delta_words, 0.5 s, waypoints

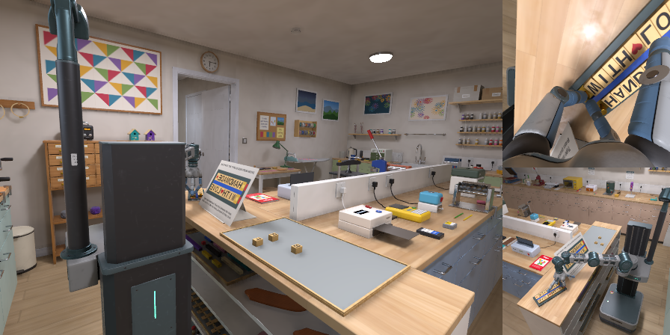R -357 361 1542, 0 100 0, 98 0 19, 3, tips 0 -11 157, 124 0 138, 0 12 157, -124 0 138. Base. Camera 417, 0 13 99, 100 -3 0

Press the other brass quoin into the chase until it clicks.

R down 9 tipnear 1 open 2t500498502i500500500m500500501r500500500 B500500500
